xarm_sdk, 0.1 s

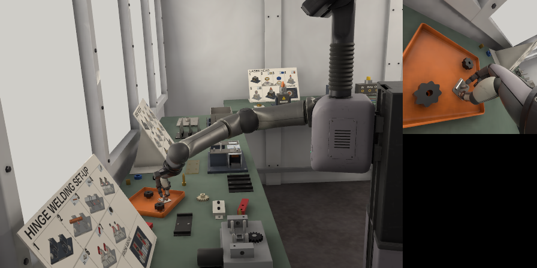R 619 22 874, 0 0 -100, 79 -61 0, 11, tips 13 23 104, 13 56 106, 5 37 62, -8 34 55. Base. Camera 131 1129 1403, 28 -93 -25, -96 -28 -5
arm.set_servo_cartesian([618.7, 21.6, 874.1, 179.9, 0.1, 52.5])
arm.set_gripper_position(117)
arm.move_thumb(13.2, 22.6, 104.3)
arm.move_index(12.9, 55.7, 105.6)
arm.move_middle(5.3, 36.7, 61.9)
arm.move_ring(-8.3, 33.8, 55.0)
base.move(0.0, 0.0, 0.0)

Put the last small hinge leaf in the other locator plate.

arm.set_servo_cartesian([618.8, 21.8, 871.8, 179.9, 0.0, 52.6])
arm.set_gripper_position(115)
arm.move_thumb(13.1, 22.9, 104.2)
arm.move_index(12.2, 56.0, 104.9)
arm.move_middle(5.3, 36.7, 61.5)
arm.move_ring(-8.3, 33.8, 54.6)
base.move(-0.1, -0.2, 0.0)
